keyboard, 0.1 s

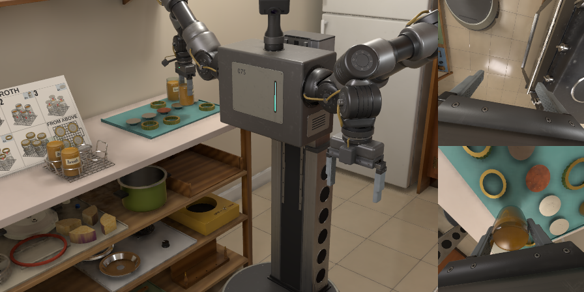R -166 674 2202, 0 100 0, -46 0 89, 67. L 288 572 1070, 0 100 0, 70 0 -71, 110. Base. Camera 801, -1 39 92, 100 4 0

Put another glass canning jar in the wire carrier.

R> a17 r1 s9 x12
